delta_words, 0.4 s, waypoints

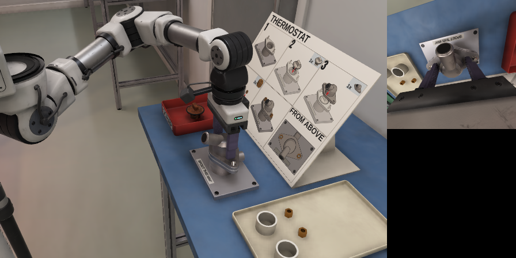R 72 485 618, 0 100 0, -33 0 95, 64. Camera 568, 0 58 81, 100 0 0

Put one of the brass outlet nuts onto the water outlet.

R right 3 up 47 near 4 ccw 1
